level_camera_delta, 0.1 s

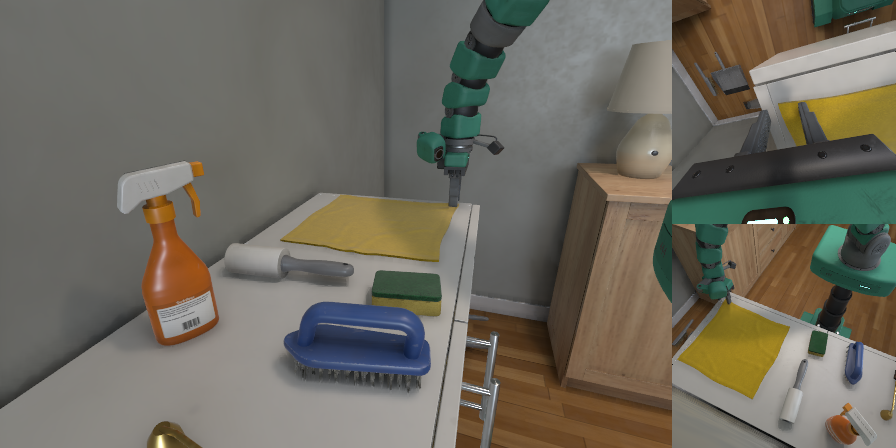R 283 283 843, 0 100 0, -40 0 -92, 40. Camera 302, -2 37 93, 100 5 0

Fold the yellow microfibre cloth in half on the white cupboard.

R501511499500500500500
